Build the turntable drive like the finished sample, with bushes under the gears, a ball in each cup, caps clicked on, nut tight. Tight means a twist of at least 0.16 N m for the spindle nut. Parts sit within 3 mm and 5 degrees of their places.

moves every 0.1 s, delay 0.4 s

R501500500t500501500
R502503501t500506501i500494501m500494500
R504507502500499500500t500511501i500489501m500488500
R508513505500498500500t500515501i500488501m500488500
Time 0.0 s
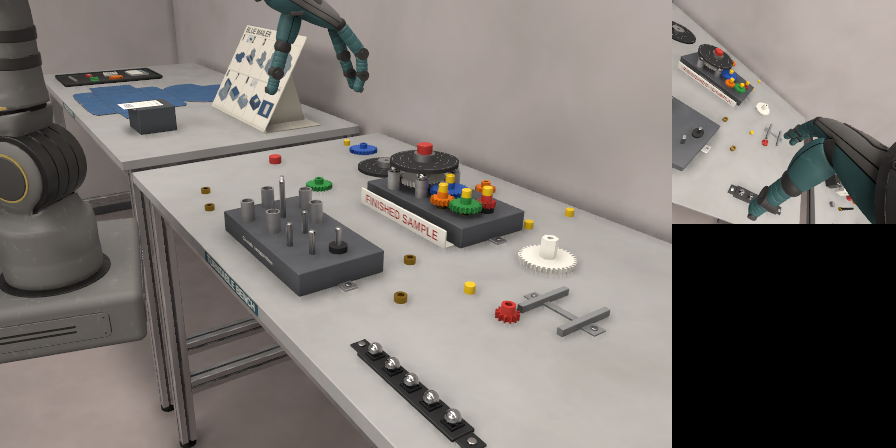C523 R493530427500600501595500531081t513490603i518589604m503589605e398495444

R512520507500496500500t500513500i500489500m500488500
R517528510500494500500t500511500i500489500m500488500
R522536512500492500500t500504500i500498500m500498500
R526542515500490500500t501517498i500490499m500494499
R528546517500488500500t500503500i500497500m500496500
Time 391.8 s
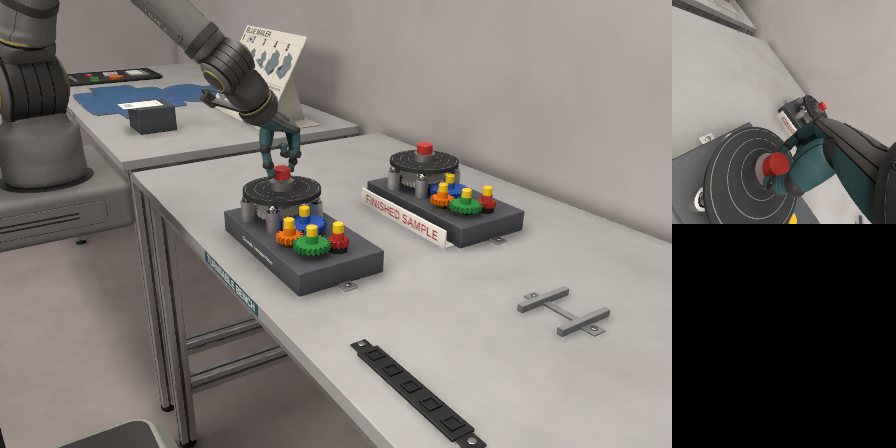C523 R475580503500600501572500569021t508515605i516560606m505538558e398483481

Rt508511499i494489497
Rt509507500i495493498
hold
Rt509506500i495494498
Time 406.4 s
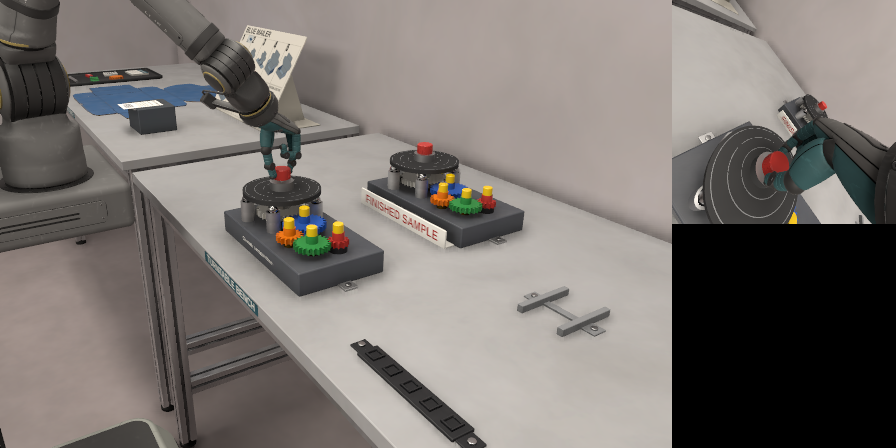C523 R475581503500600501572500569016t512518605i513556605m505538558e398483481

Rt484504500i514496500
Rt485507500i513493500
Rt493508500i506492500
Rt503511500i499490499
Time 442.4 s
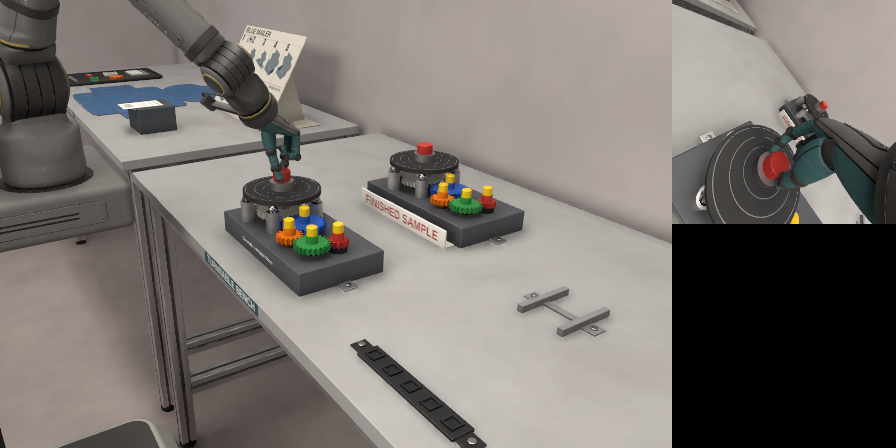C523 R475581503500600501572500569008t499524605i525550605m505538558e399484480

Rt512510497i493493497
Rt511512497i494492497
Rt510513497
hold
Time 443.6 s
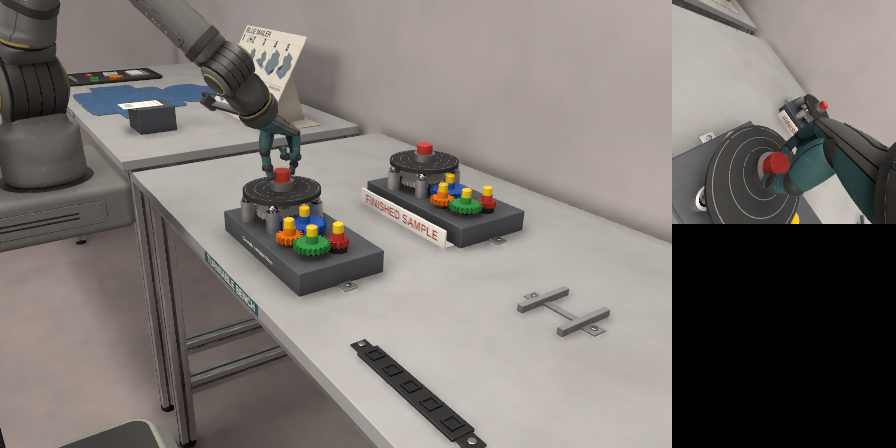C523 R475582503499600501572500569021t512515605i514561605m505538558e399484480

Rt505512499i496489498
Rt508513499i493488497
Rt510509499i495492498
Ri495493498
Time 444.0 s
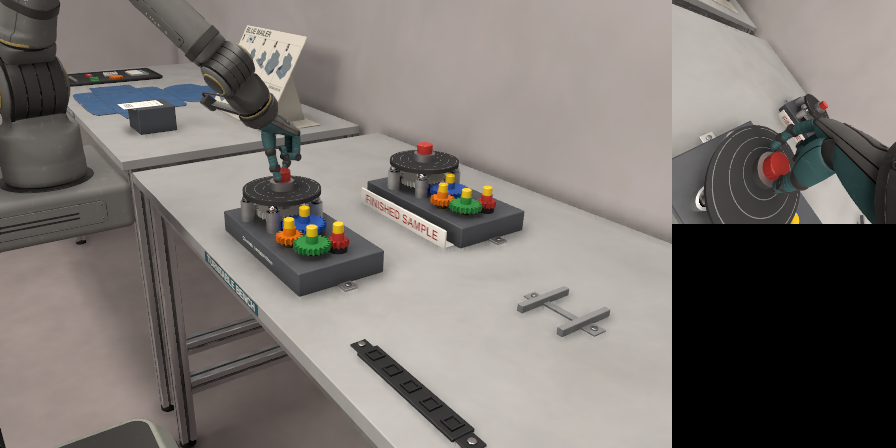C523 R475582503499600501572500569012t497522605i528554605m505538558e399484480

Rt511508499i495494498
Rt511508499i494494498
Rt512509498i494494497
Rt512510498i493493497
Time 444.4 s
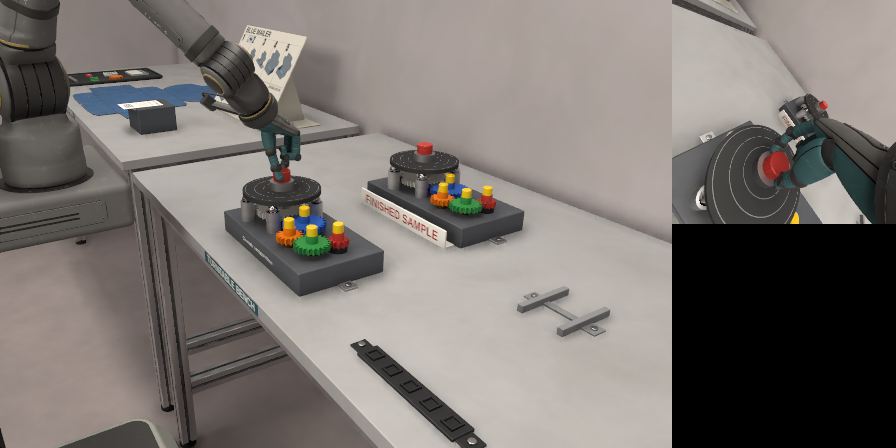C523 R475582503500600501572500569008t500523605i525550605m505538558e399484480

Rt512511497
Rt511512497i495491497
Rt509513497
Rt504501500i497502500
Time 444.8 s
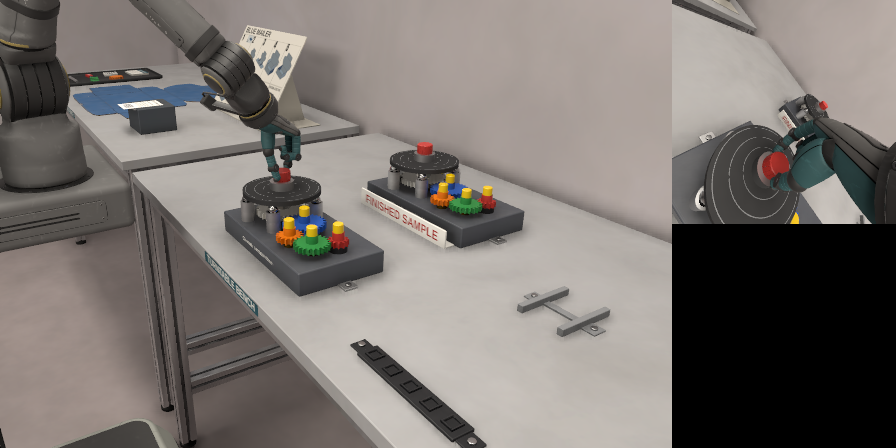C523 R475582503500600501572500569014t505519605i519554605m505538558e399484480

R500500500t504498500i499505500
Rt503497500i499506500
Rt498498500i504504500
Rt490501500i510500500
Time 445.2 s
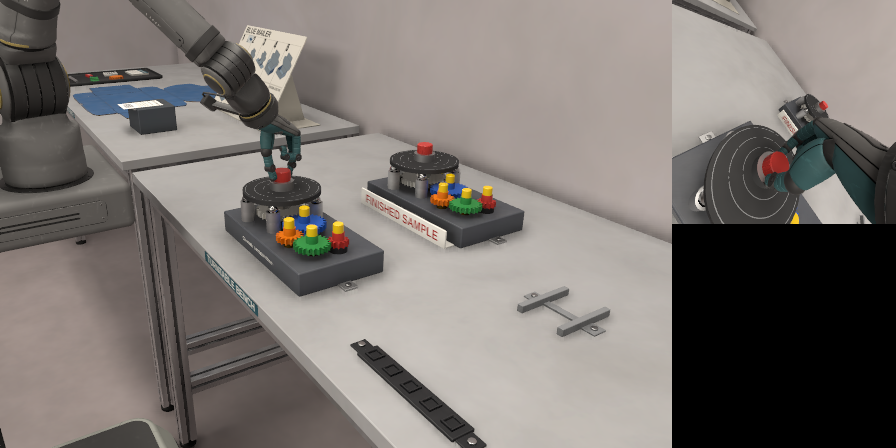C523 R475582503500600501572500569016t511518605i513556605m505538558e399484480

Rt485505500i514496500
Rt486507500i513493500
Rt493508500i506492500
Rt502511499i499490498
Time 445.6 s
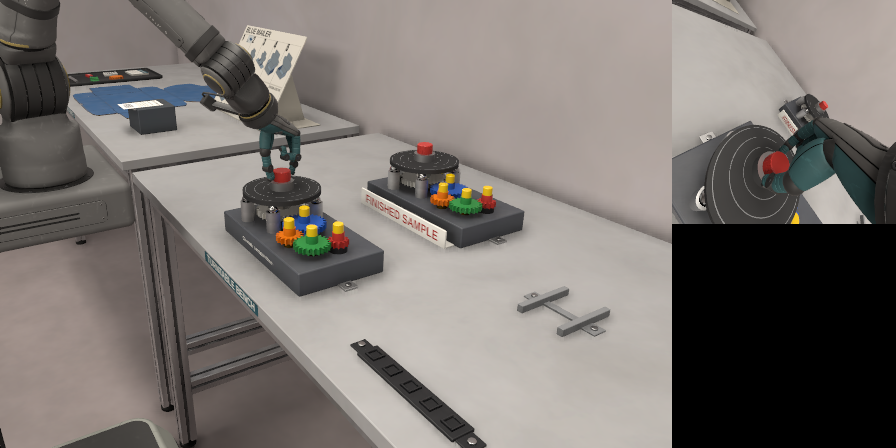C523 R475582503499600501572500569021t510515605i516561605m505538558e399484480

Rt508513499i494488497
Rt510509500i494491498
Rt510508499
Ri495494498
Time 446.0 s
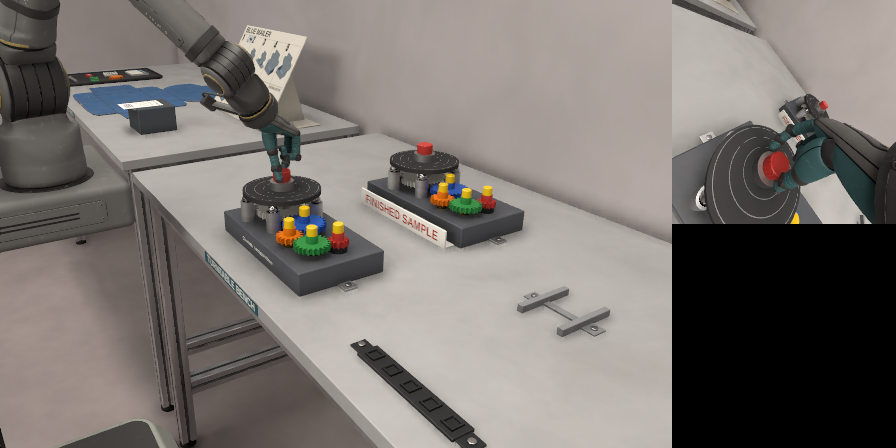C523 R475582503499600501572500569009t498523605i527552605m505538558e399484480

Rt511508499i494494497
Rt512508498i493494497
Rt513509498i493494497
Rt514509498i494493497
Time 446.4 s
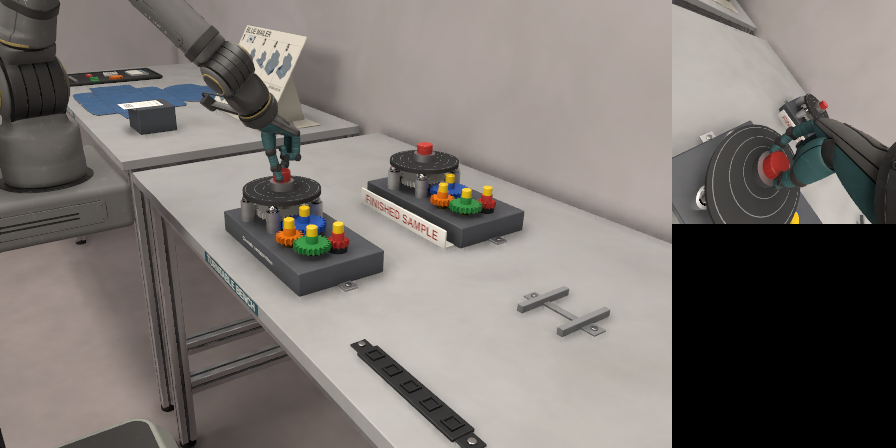C523 R475582503499600501572500569008t500523605i525550605m505538558e399484480

Rt514510498i494492497
Rt514511498
Rt511500500i496502500
Rt509497500i498504500
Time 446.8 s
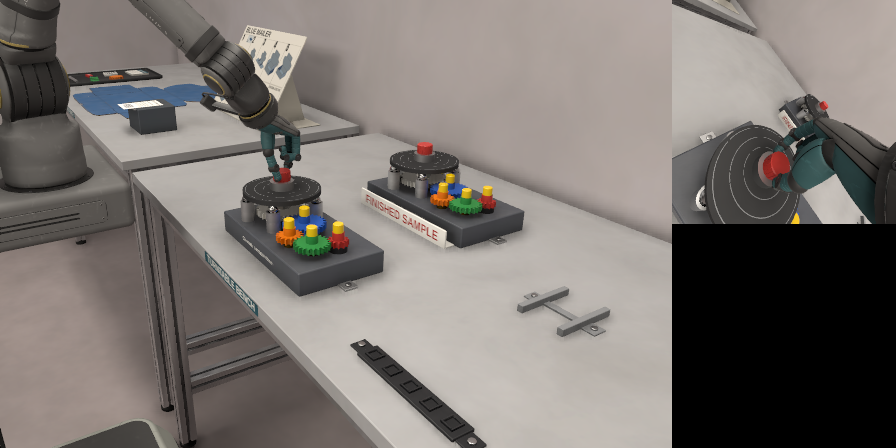C523 R475582503499600501572500569012t502521604i518554605m505538558e399484480

Rt508496500i498506500
R500501501t501497500i501504500
Rt493499500i507502500
Rt486503500i513497500
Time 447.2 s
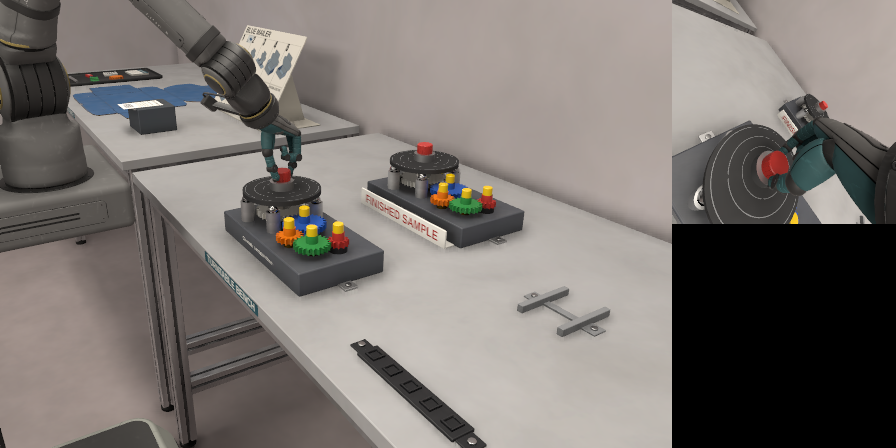C523 R475582503500600501572500569017t510517605i513557605m505538558e399484480

Rt485507500i515494500
Rt490508500i509493500
Rt499510500i502491499
Rt506512500i495489498
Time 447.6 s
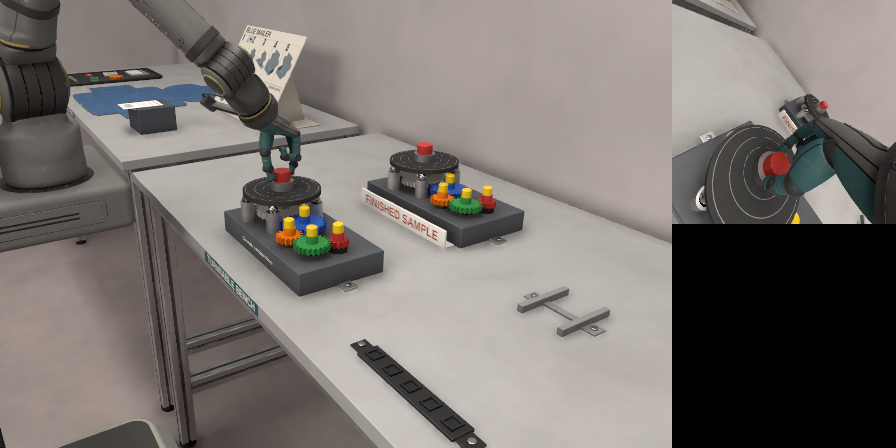C523 R475582503499600501572500569021t506516605i519560605m505538558e399484480

Rt509512499i493488497
Rt510508500i495493498
hold
Rt510508499i495494497
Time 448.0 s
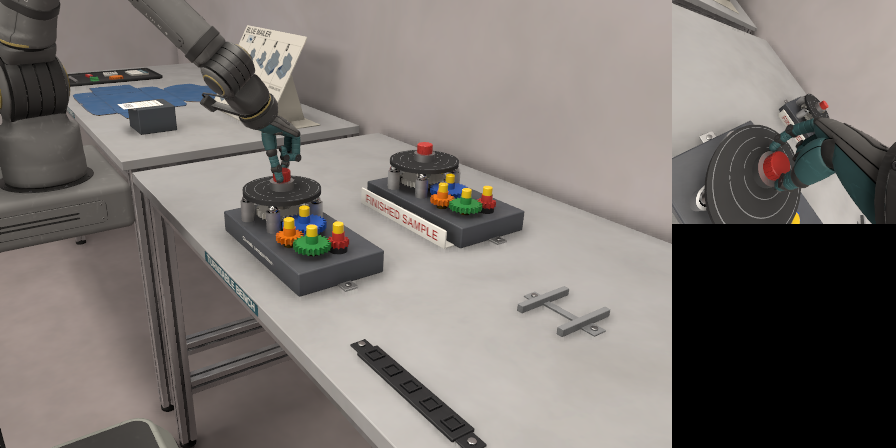C523 R475582503499600501572500569008t498523605i526550605m505538558e399484480

Rt511508499
Rt513508498i494494497
Ri494494498
Rt515509499i494494498
Rt514510499i494493498
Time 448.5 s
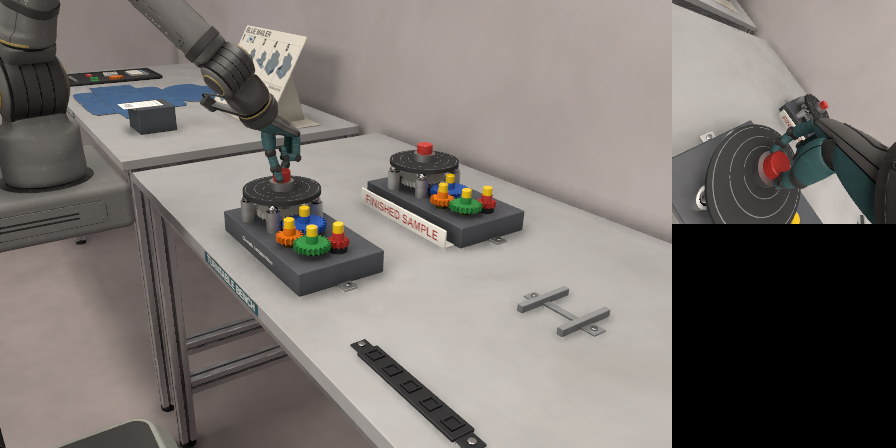C523 R475582503499600501572500569009t499523604i523551605m505538558e399484480

Rt513511498
Rt509508499i498494498
Rt507501500i499500499
Rt507495501i500506500
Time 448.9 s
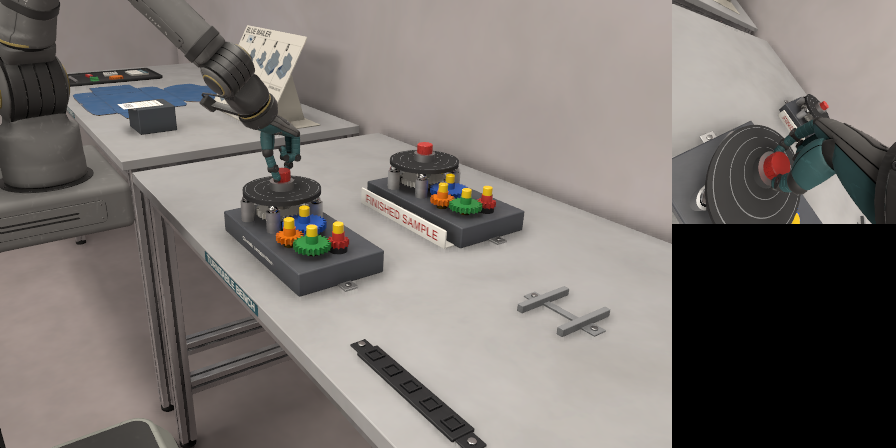C523 R475582503500600501572500569013t503520604i517554605m505538558e399484480

hold
hold
Rt502499500i499502500
hold
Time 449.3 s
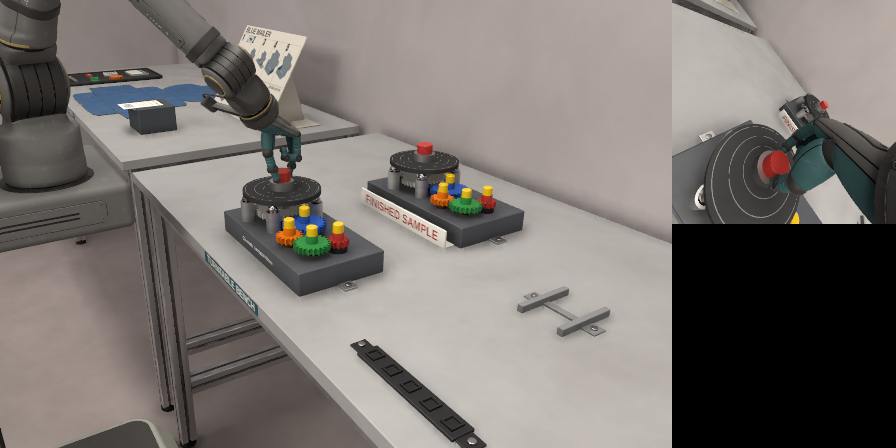C523 R475582503500600501572500569017t507518605i515557605m505538558e399484480

Ri501500500
Ri500501500m500499502
Rt501501499i498501500m500499504
Ri498501500
Rt501507500i499496500m500500503
Rt501505500i500495500
Rt501500500i500495500
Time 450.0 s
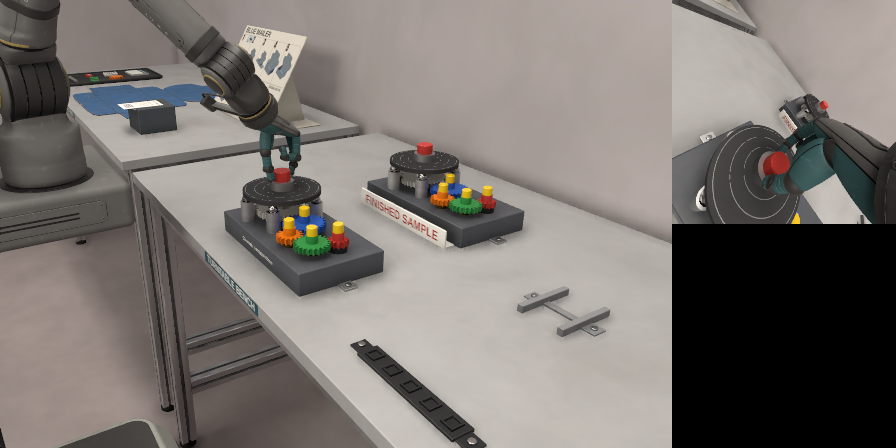C523 R475582503499600501572500569021t512515605i515561605m505537559e399484480

Ri500495500
Ri500497500
Rt501513497i501490497m500500499
Rt502523494i503481493m500500497
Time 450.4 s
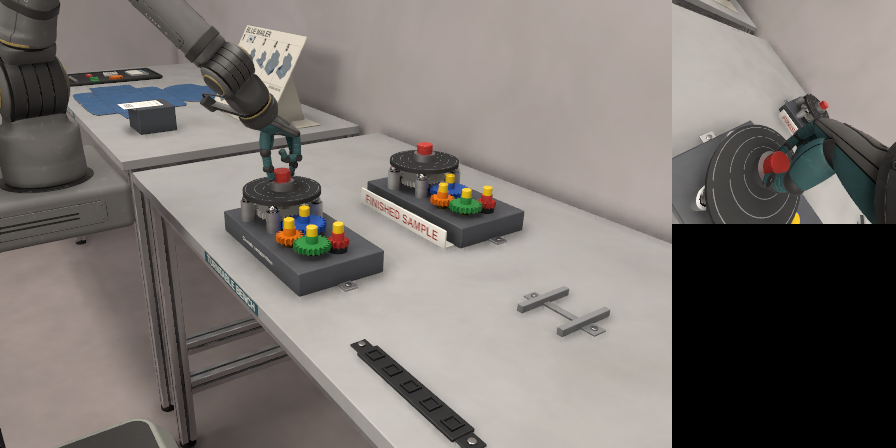C523 R475582503499600501572500569017t512518605i513558605m505537562e399484480

Rt501519496i502485495
Rt501519496i502485495m500500497
Rt501519495i502484494m500500497
Ri502483494
Rt501520494m500500497
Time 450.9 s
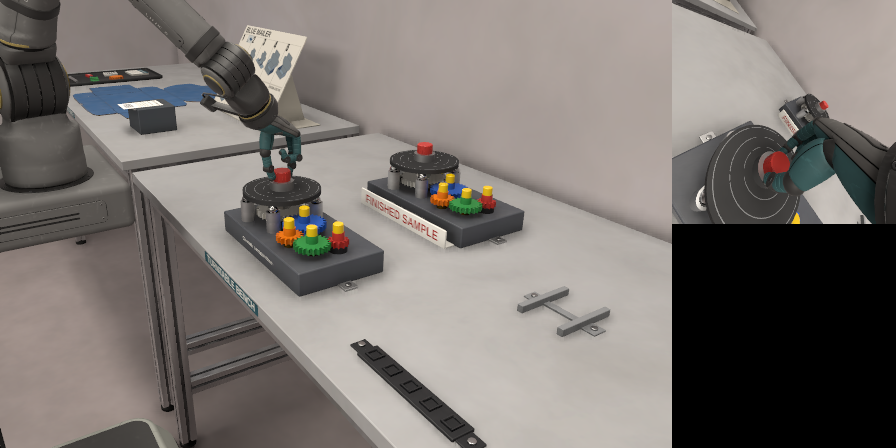C523 R475582503499600501572500569014t513519604i513555605m505537561e399484480

Rt501521494i503482494
Ri503481493m500500497
R501499500t502522493
Rt502524492i504479492m500500498
Rt502526491i504477490m500501498
Rt503529489i505474488
R501499501500500500500t502532487i501471485
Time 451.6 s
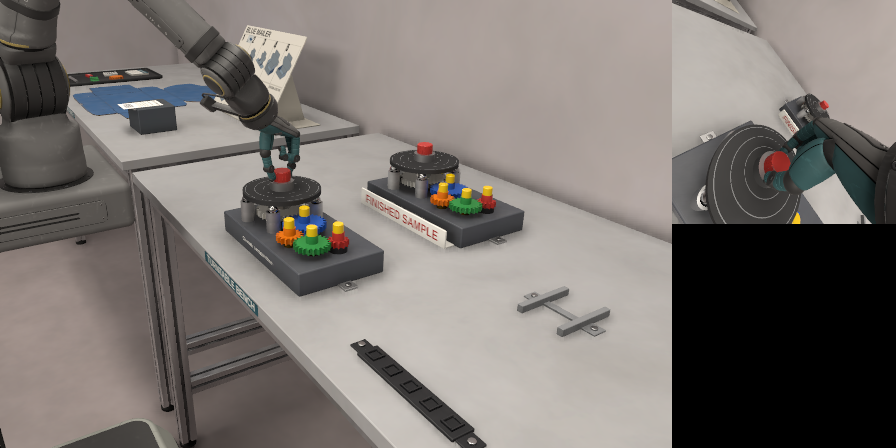C523 R475582503499600501572500569014t513519604i512555605m506537555e399484480

Rt503534485i499470484
hold
R501498499
hold
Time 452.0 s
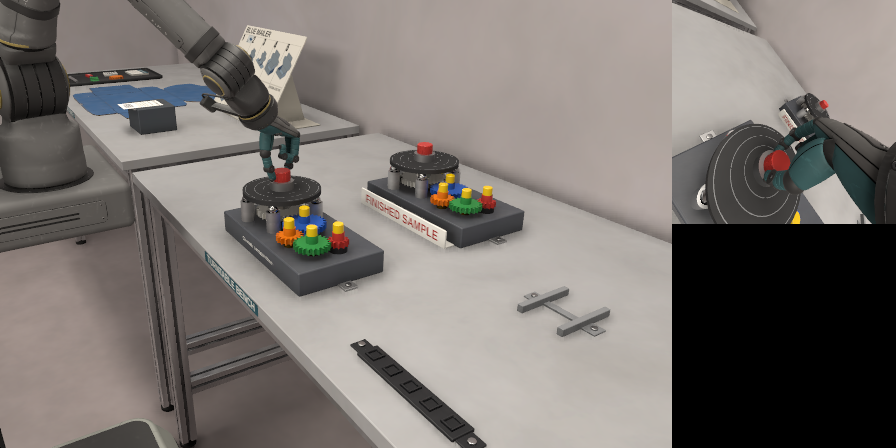C523 R475582503499600501572500569013t513520604i515554605m506538553e399484480

hold
hold
hold
R501498499
hold
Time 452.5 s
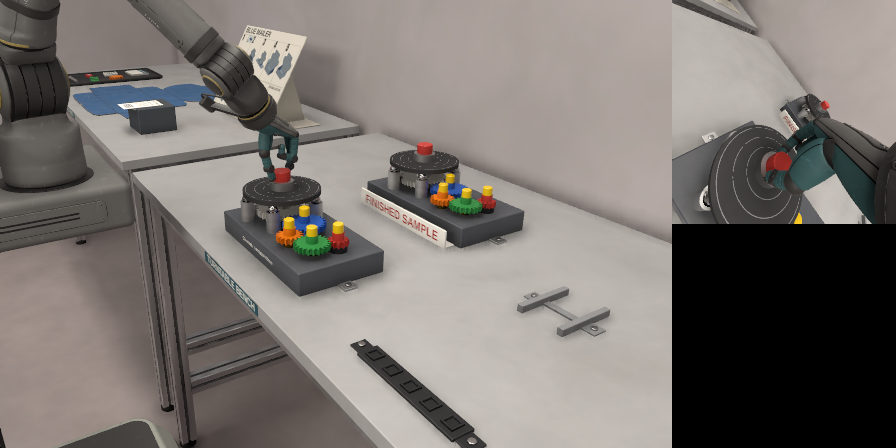C523 R474582503499600501572500569012t512521604i514554605m506538553e399484480

hold
hold
hold
R501498500
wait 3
R501498499500501500500
R501498499500502500500
R501498499500504500500
R501498499499505500500
R501498499499506500500
R501498499500506500500
R501498499500506499500
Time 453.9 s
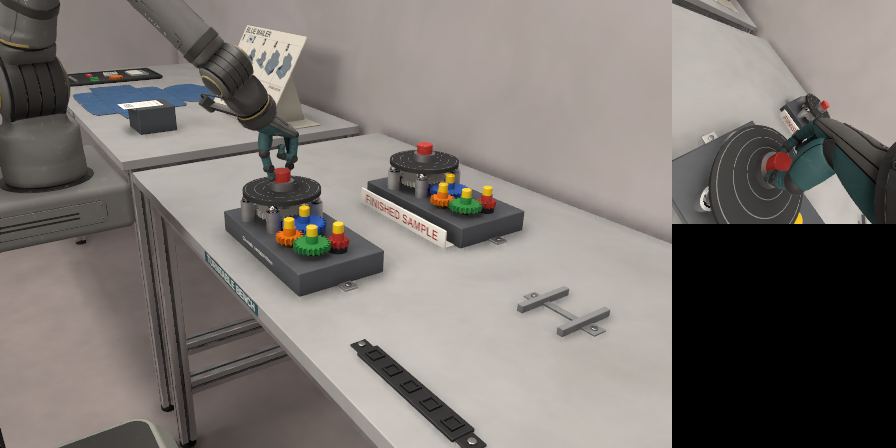C523 R474582503499600501573500568012t512521604i514554605m506538553e399484480

R501498499500506499500
R501498499500506500500
R501498499500506500500
R501497499500505500500
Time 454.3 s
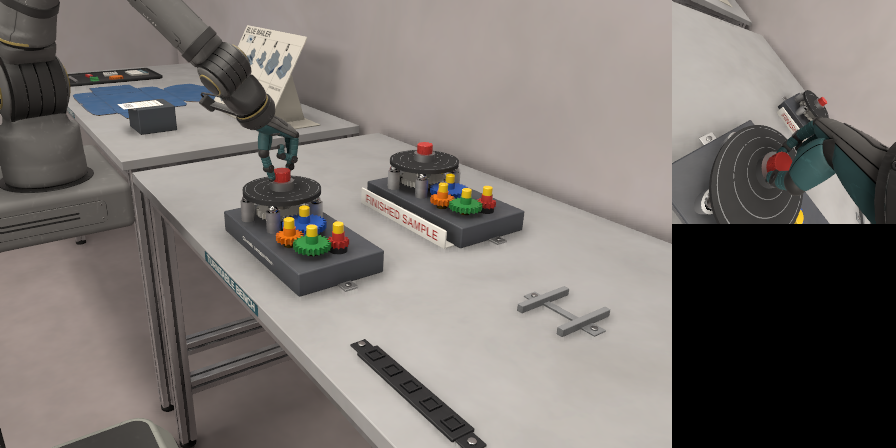C523 R474582503499600501577500564012t510521604i514554605m506538553e398483481

R501497499499505500500
R502497499499506500500
R502497499499506500500
R501497498500506500500t509533485
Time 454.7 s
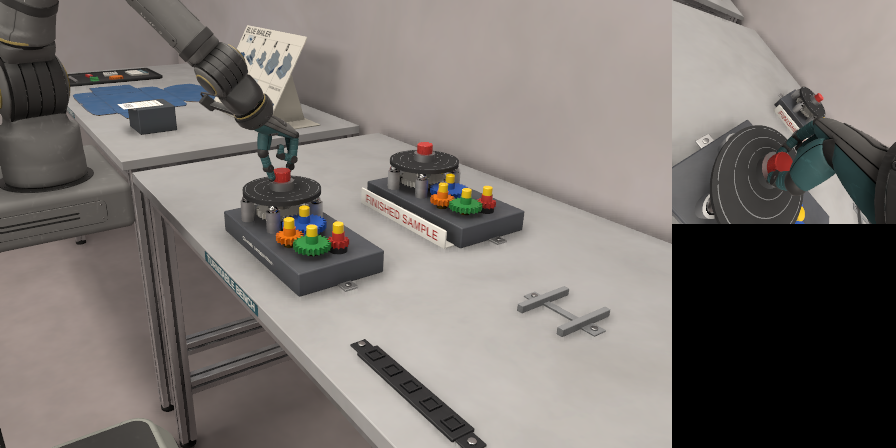C523 R474582504499600501581500559012t509522604i514554605m506538553e397483482

R501497498500506500500
R501497498500506500500
R501497498500506500500t511533485
R501497498499506500500
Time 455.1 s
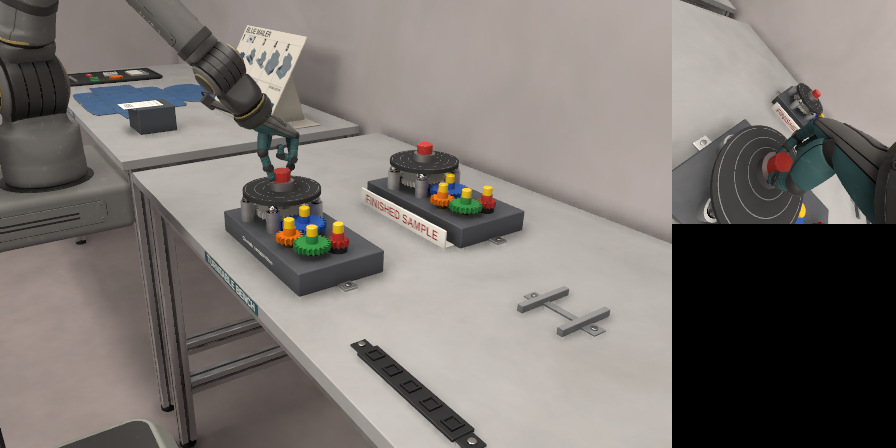C523 R474582504499600501584500555012t508521604i515554605m506538553e397482483

hold
R501497498499504499500
hold
R501497498500503500500t513534485
